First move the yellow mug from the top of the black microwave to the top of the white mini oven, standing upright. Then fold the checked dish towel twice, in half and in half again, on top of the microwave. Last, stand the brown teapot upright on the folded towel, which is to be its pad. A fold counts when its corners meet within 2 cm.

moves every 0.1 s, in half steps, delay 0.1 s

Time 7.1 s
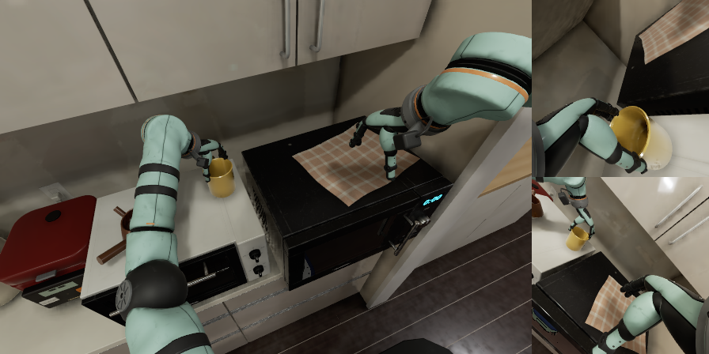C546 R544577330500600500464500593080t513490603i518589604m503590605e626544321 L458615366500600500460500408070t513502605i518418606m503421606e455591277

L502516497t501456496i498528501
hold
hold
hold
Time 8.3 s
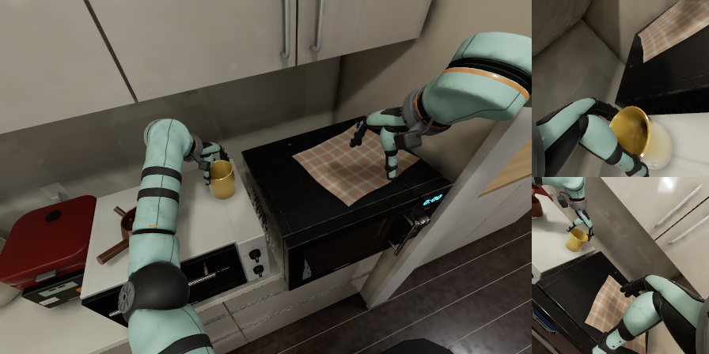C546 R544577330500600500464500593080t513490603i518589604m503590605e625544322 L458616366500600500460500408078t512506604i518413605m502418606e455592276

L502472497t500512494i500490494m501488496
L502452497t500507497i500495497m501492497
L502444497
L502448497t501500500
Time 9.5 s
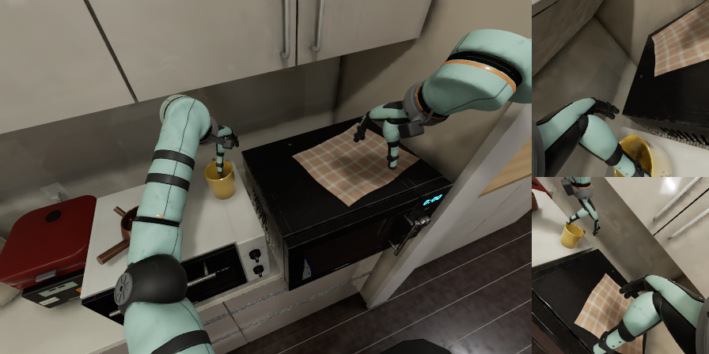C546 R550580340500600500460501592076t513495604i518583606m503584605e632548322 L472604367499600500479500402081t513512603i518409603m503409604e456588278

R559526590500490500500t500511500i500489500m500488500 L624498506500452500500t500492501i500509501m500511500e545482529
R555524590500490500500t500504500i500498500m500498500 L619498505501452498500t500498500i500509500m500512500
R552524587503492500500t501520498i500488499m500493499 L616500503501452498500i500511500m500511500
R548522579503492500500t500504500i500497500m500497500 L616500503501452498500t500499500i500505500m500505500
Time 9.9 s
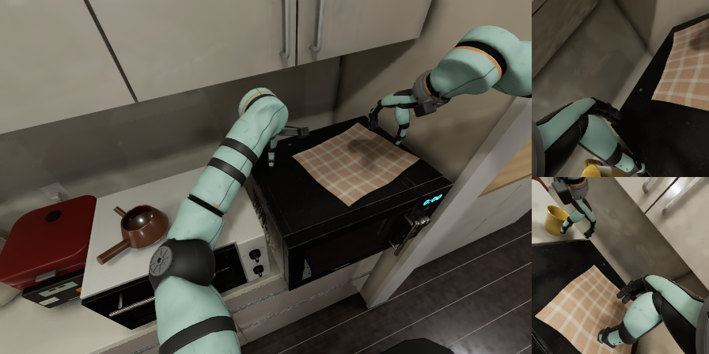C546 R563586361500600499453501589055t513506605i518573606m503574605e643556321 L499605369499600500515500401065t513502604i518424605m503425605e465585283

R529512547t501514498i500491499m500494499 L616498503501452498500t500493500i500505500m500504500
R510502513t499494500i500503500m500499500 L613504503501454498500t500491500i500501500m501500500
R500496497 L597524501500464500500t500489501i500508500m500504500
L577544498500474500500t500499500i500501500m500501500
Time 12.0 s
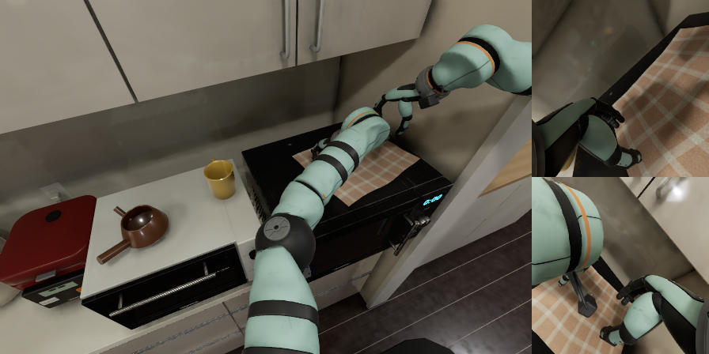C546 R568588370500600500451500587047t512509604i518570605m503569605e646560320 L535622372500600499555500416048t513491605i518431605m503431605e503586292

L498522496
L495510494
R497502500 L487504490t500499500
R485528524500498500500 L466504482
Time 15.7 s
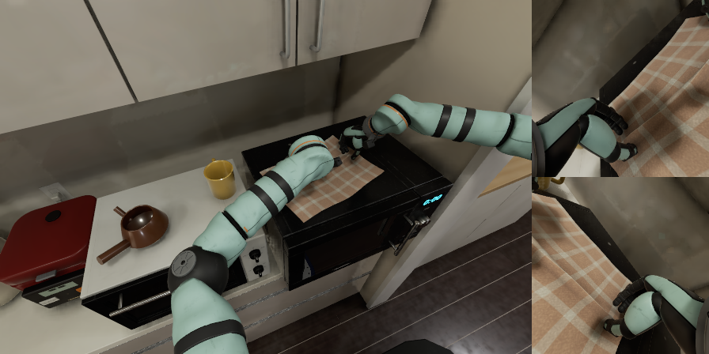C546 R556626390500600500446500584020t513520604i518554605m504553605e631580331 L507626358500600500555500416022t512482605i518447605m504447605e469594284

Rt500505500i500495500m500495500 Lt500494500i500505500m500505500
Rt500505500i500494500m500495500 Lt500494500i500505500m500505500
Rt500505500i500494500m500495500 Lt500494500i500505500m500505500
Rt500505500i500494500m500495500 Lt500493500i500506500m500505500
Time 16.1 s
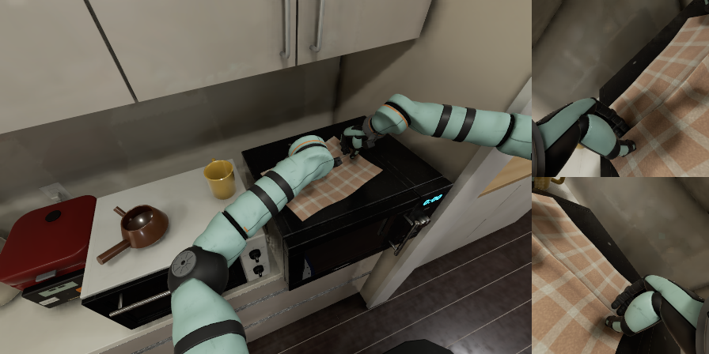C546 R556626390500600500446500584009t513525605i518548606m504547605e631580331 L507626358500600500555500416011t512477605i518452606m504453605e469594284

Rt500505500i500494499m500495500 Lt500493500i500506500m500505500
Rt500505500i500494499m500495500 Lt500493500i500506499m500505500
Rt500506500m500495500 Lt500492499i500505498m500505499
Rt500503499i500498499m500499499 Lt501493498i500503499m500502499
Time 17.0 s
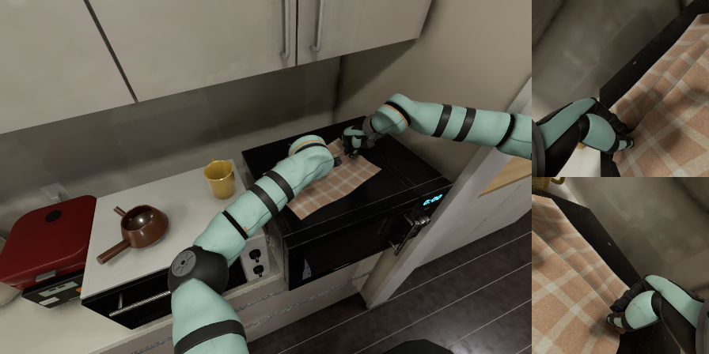C546 R555626390500600500446500584000t513529605i518541605m503540606e631580331 L507626358500600500555500416000t512472606i518460605m504459606e469594284

Lm500504498
R498498499 L497502500
R497470498 L499474502
R495444496 L502446501
R496454495 L502454497
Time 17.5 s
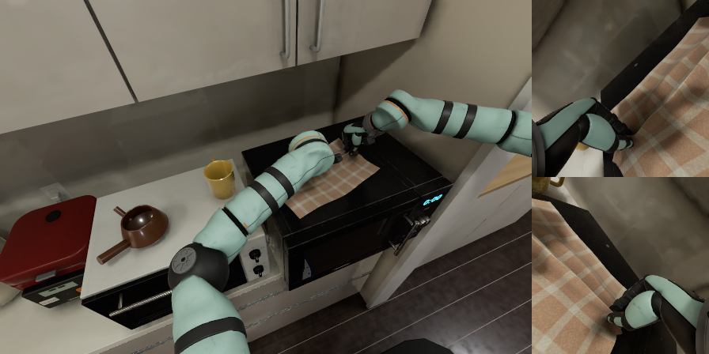C546 R555622391500600500446500584000t513530605i518541605m503539606e631579331 L507623359500600500555500416000t511471606i518461604m503460605e469592285

R499478492 Lt502486496i499505498
hold
L498496496
R498498499
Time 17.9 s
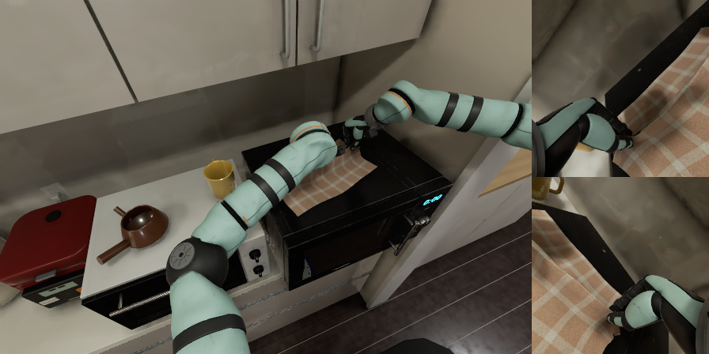C546 R555618390500600500446500584000t513530605i518541605m503539606e631576331 L507619359500600500555500416000t511471606i518461604m503460605e470589285

hold
L500498497
hold
hold
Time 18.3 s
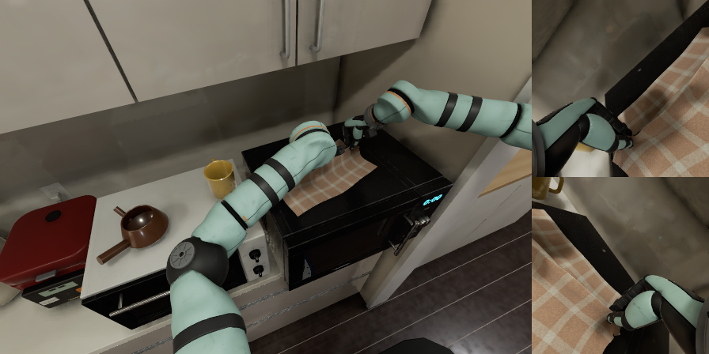C546 R555618390500600500446500584000t513530605i518541605m503539606e631576331 L507619359500600500555500416000t511471606i518461604m503460605e470589285

hold
hold
hold
hold
R510474470498504499500 L504476478498504499500
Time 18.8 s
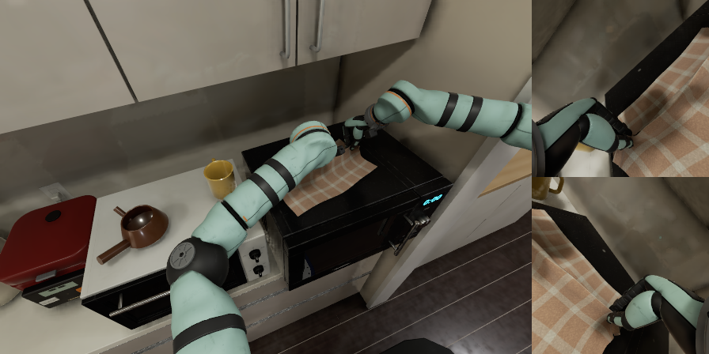C546 R555618390500600500446500584000t513530605i518541605m503539606e631576331 L507619359500600500555500416000t511471606i518461604m503460605e470589285

R521454443497508498500 L513454457497508498500
R527446428495510496500 L518444446495510496500t502486496
R528446423492510497500 L518446443492510497500
R529450419491512496500 L519450442491512496500
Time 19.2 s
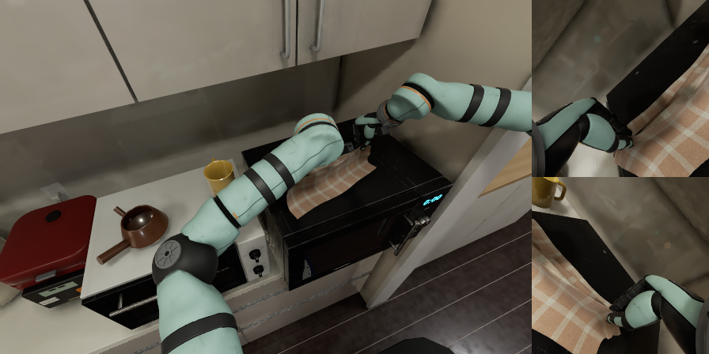C546 R560610379501600498451503587000t513530605i518541605m503539606e637570328 L510610351501600497550497413000t511471606i518461604m503460605e467585284

R531454416489514494500e530470477 L519454442489516494500
R533458414485516494500e527472478 L518456443486518495500
R530466425485516494500 L515466451485516494500
R509496474488510493500 L500496490486510495500
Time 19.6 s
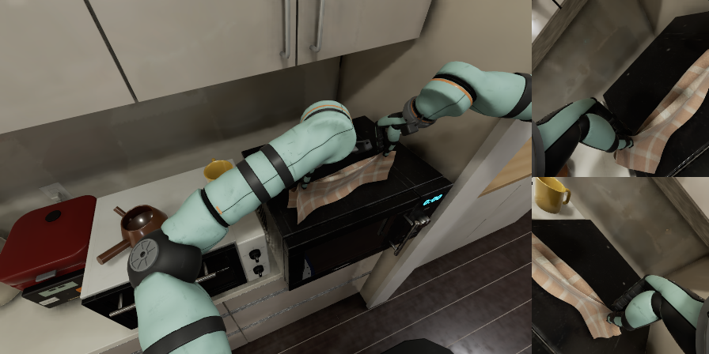C546 R567601361504599490461511591000t513530605i518541605m503539606e645563322 L515601339504599489539489409000t511471606i518461604m503460605e463577282

R488530526488504493500 L485528534488504496500
R476546552488500496500 L476546555491500496500
R474548558491500496500 L475550559491500496500
R476548555492500497500 L476550555492500497500e529546515
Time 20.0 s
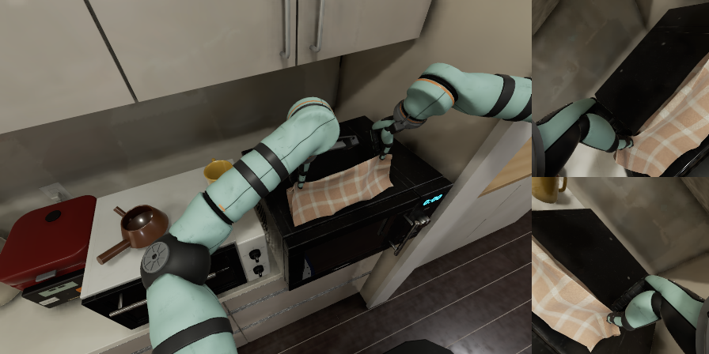C546 R565607366507598480464521591000t513530605i518541605m503539606e640564325 L512608346507598480536479409000t511471606i518461604m503460605e465581283

R480548550496500499500 L479548547497500498500e529546512
R482546544498500499500 L481546541498500499500
R481542541498500499500 L481542541498500499500
R480538543 L480540543
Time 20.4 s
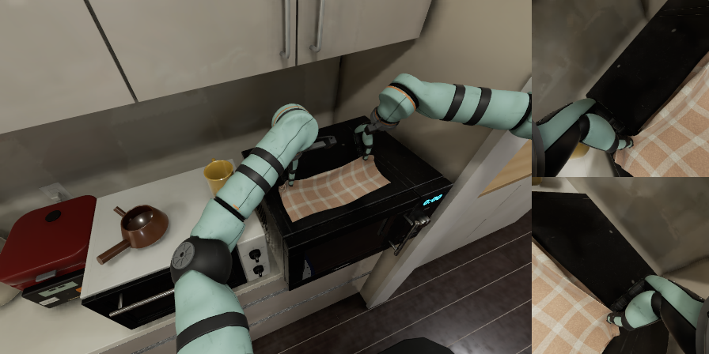C546 R561618378509597476465526590000t513530605i518541605m503539606e631570330 L508618357509597475535474410000t511471606i518461604m503460605e471589286

R483534539 L481534541
R489520524 L487520523
hold
hold
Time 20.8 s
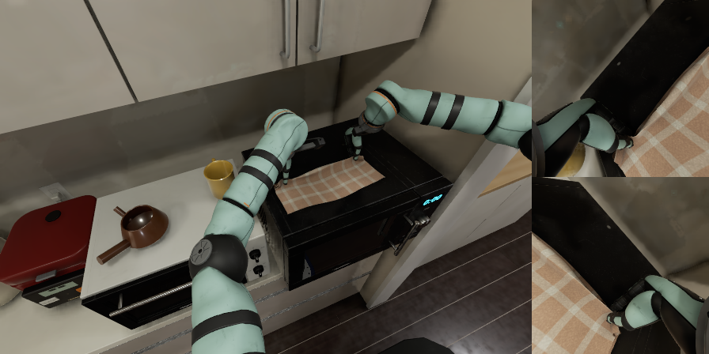C546 R558625385509596475465527590000t513530605i518541605m503539606e624575332 L505625364509596475535473410000t511471606i518461604m503460605e477592288

hold
hold
hold
L498498499
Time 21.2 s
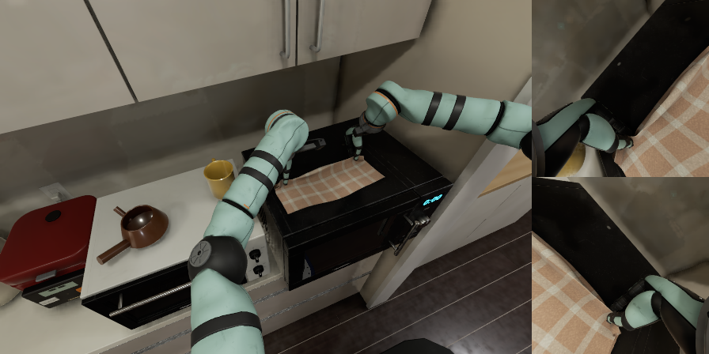C546 R558624385509597476465526590000t513530605i518541605m503539606e624575332 L505625364509597476535474410000t511471606i518461604m503460605e476592288

hold
hold
hold
hold
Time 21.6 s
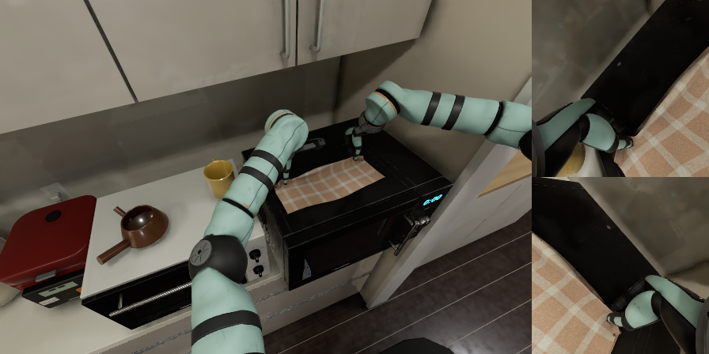C546 R558625385509597476465526590000t513530605i518541605m503539606e624575332 L505625364509597476535474410000t511471606i518461604m503460605e477592288

hold
hold
hold
hold
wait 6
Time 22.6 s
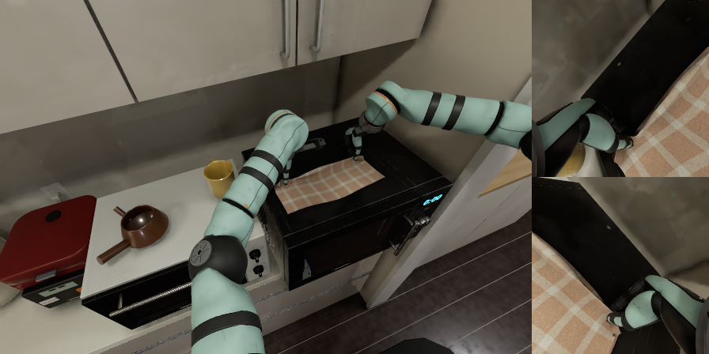C546 R558625385509597476465526590000t513530605i518541605m503539606e624575332 L505625364509597476535474410000t511471606i518461604m503460605e477592288

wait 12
R497496498t500511497i499495498m500498499 L500496497t502488497i499503499m500502499
Rt500503498i500504500m500507500 L498496499t502499499i500492502m500491501
R498496499t500493499i500515501m500516501 Lt501512499i500478502m500478501
R499496502t500488499i500518501m500519500 L497496500t501519499i500475501m500476500
R492494517t500488500i500518500 L491496516i500479499
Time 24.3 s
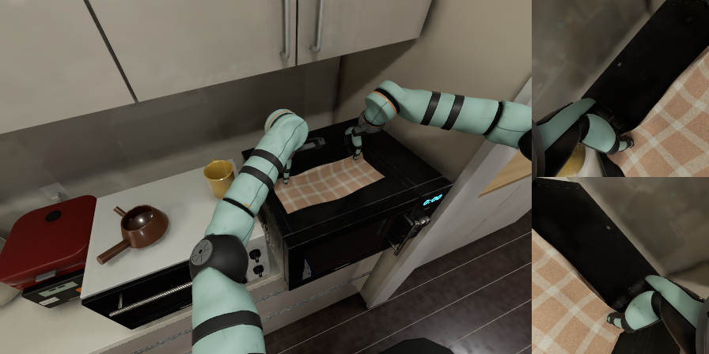C546 R558624386509597476465526590008t513528604i518548607m503549606e623575332 L505625365509597476535474410015t512475605i518449607m503446607e477592288

R487488528i500509499m500508499 L487490528m500490499
R487468523t500497500 L489466524i500495499
R496444512 L496446512502502501500
R518426486506498502500 L508442496503516500500
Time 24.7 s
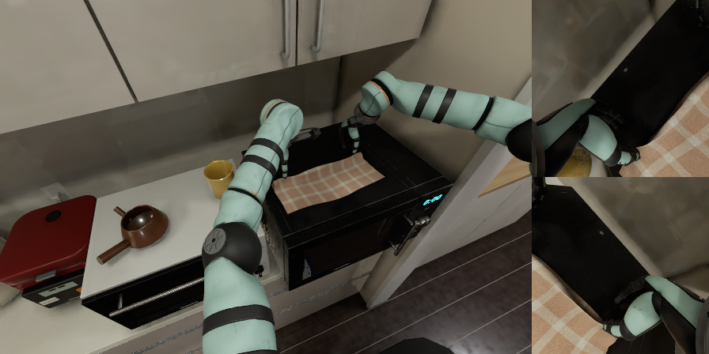C546 R555620391509596475465526590029t513518604i518560606m503560605e618574333 L503620370509596475535474410043t512489605i518433606m503432606e483587290

R543418463510496503500 L522448484507532498500
R568420446514496505500 L530464480511548496500
R584426439515494506500 L532480481511558496500
R590430438515494506500 L535488484509564494500
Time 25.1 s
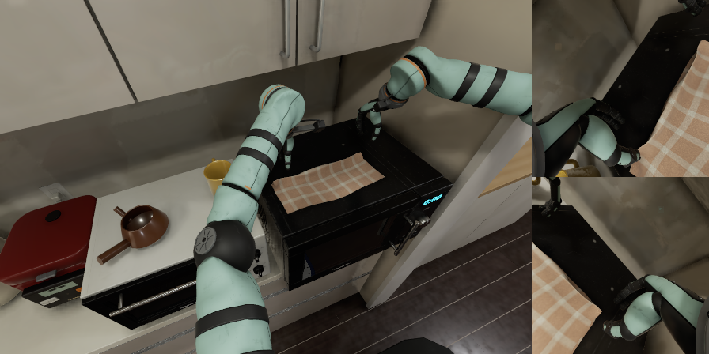C546 R566604384507599485462517591030t513518604i518560605m503560605e631565329 L508611369504598479508479403044t512489605i518433605m503432605e481584289

R590432438514494508500 L536490485509564494500
R590432438516494509500 L534494485510562493500
R583436440515494506500 L535492484510564493500
R551460459509496502500 L533490483511564496500
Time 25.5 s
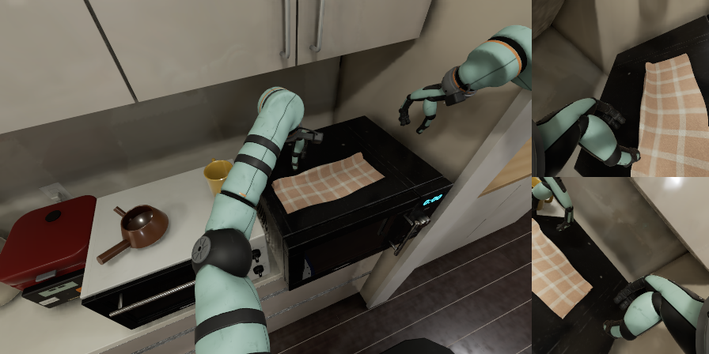C546 R586590371500600498457502590030t513518604i518560605m503560605e655560314 L516610366500599486460487409044t512489605i518433605m503432605e479588289

R516484482 L533490483511564496500
L534494485510564493500
L532496487509562494500
L536502489509558494500
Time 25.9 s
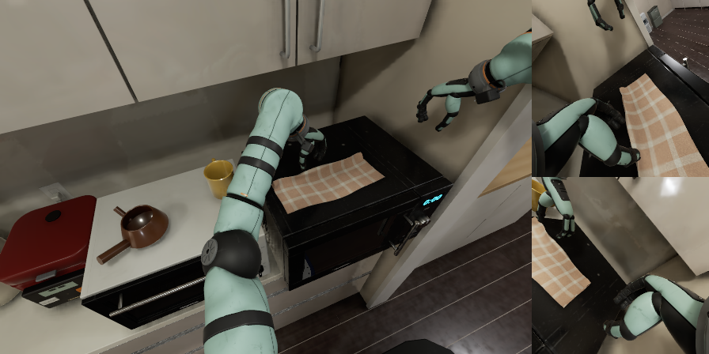C546 R590586368500600500456500590030t513518604i518560605m503560605e661559308 L524609363498600496418496443044t512489605i518433605m503432605e483590290

L540510493508550496500
L546528499506528499500
L546542505503508500500
L528530503
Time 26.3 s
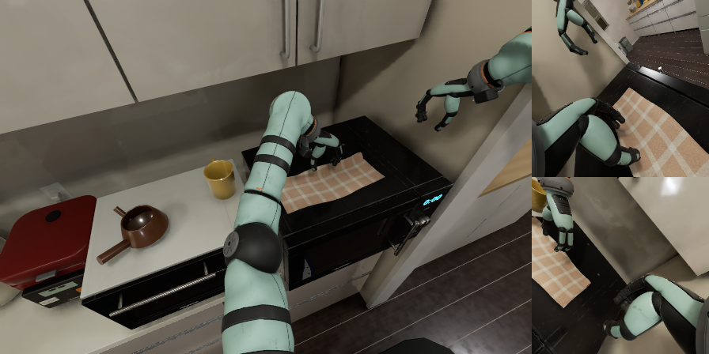C546 R591586368500600500456500590030t513518604i518560605m503560605e662559308 L533614364500600500407500463044t512489605i518433605m503432605e490590291

hold
hold
L495496496500500500500
hold
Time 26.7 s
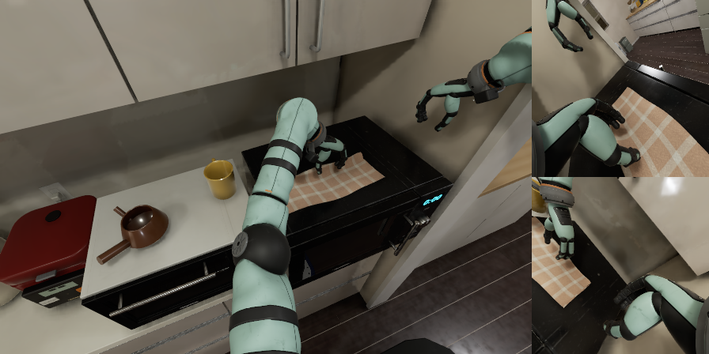C546 R590586368500600500456500590030t513518604i518560605m503560605e661559308 L535617365500600500407500463044t512489605i518433605m503432605e493591291

hold
hold
hold
L458498483506500502500
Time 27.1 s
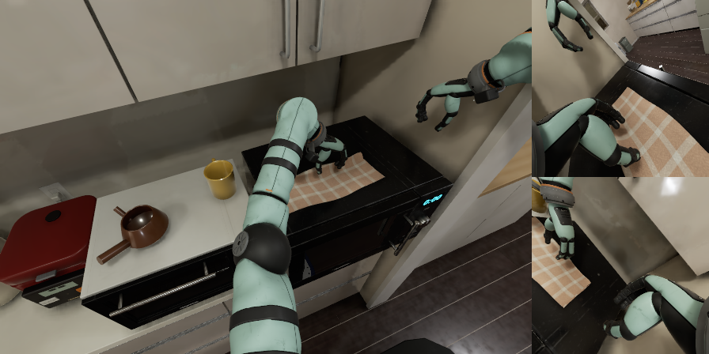C546 R591586368500600500456500590030t513518604i518560605m503560605e661559308 L536616365500600500407500463044t512489605i518433605m503432605e494591291

L416500471512500504500
L400506467512500504500
L403510466512500504500
L423516476509500504500
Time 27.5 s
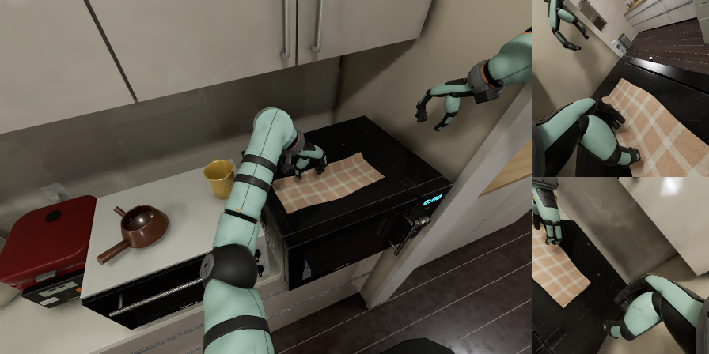C546 R590586368500600500456500590030t513518604i518560605m503560605e661559308 L519618360497600508407500463044t512489605i518433605m503432605e479599287

L446520492508500503500
L468520509506500502500
L481518521505500504500
R501498498 L485518526503500502500
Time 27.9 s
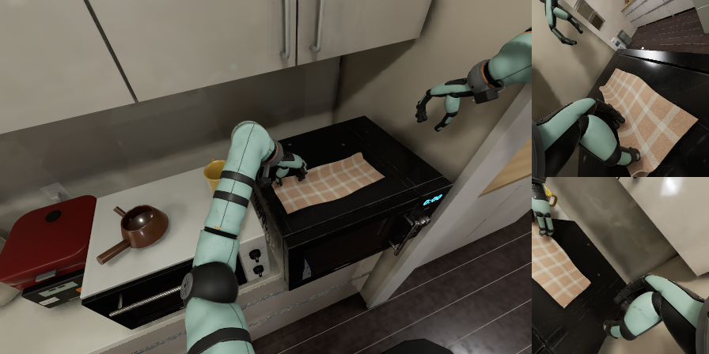C546 R590586368500600500456500590030t513518604i518560605m503560605e662559308 L508622360495599514407500463044t512489605i518433605m503432605e471605283

L487514528504500501500
L486506525
L487500520502500501500
L494490515
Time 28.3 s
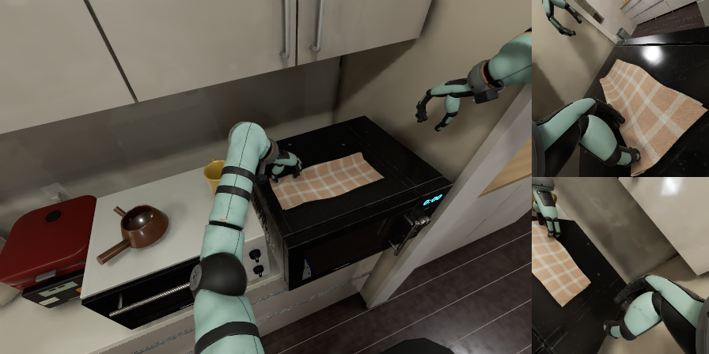C546 R591587368500600500456500590030t513518604i518560605m503560605e662559308 L506625367494599516407500463044t512489605i518433605m503432605e475603285

L503478510
L524462498496500499500
L548456489491500496500
L578470484486500495500
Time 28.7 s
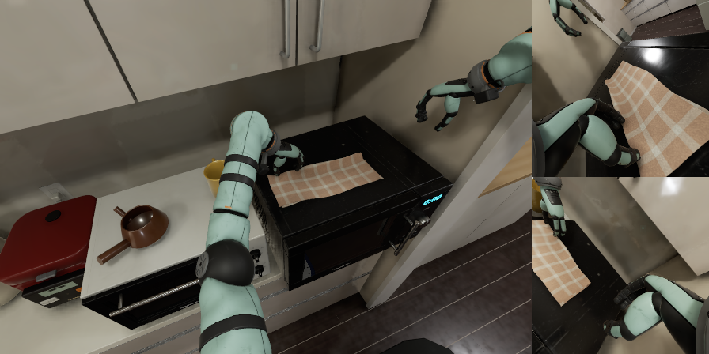C546 R591586368500600500456500590030t513518604i518560605m503560605e662559308 L509620369494599513407500464044t512489605i518433605m503432605e479597288

L599486479485500494500
L608500477485500494500
L601506476486500495500
L561504483
